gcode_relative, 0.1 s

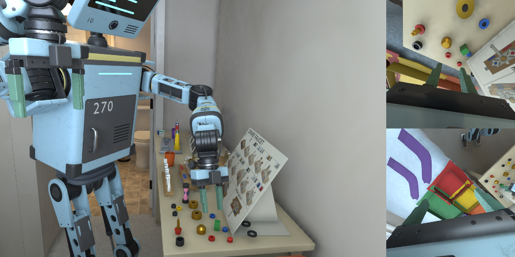R 337 -428 1232, 0 0 -100, 0 100 0, 110. L 534 -51 895, 25 -21 -95, 62 79 -1, 41. Base. Camera 809 -761 1317, -44 87 -22, 89 45 4

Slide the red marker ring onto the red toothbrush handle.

T2 G91 G1 X4.4 Y-5.8 Z-12.6
